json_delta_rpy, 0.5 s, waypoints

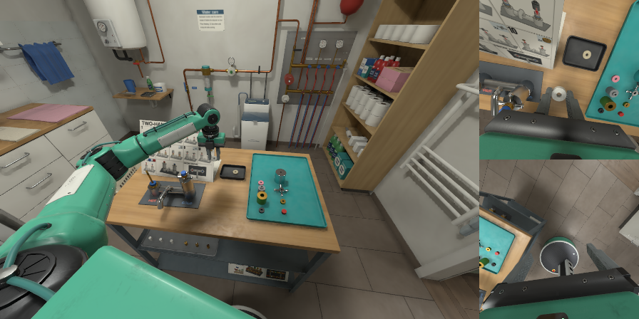R 420 -422 1142, 0 0 -100, -57 -82 0, 110. L 628 337 1007, 0 0 -100, 27 -96 0, 29. Base. Camera 134 29 1478, 71 26 -65, 35 -94 0

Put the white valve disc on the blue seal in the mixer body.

{"right": {"position": {"x": 0.0, "y": 0.6, "z": 0.2}, "rotation": {"roll": -0.1, "pitch": 0.0, "yaw": 0.0}}, "left": {"position": {"x": -106.2, "y": 171.2, "z": 17.7}, "rotation": {"roll": 0.1, "pitch": 0.4, "yaw": 0.0}, "grip": 0.21}, "base": {"forward": -0.1, "left": 0.0, "turn_left": 0.0}}
